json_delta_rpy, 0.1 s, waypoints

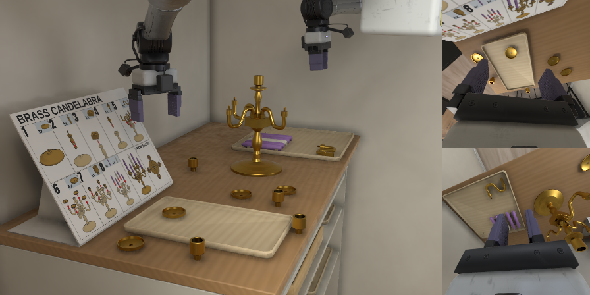R 373 -97 1171, -8 -4 -100, -31 95 -1, 34. L 393 497 1097, 0 0 -100, 0 -100 0, 94. Base. Camera -547 1145 1321, 71 -65 -26, -67 -74 1

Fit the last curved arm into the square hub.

{"right": {"position": {"x": 9.2, "y": -23.6, "z": -44.9}, "rotation": {"roll": -9.7, "pitch": 1.3, "yaw": -35.2}}, "left": {"position": {"x": 0.3, "y": -1.1, "z": 0.2}}, "base": {"forward": 0.0, "left": 0.1, "turn_left": 0.0}}
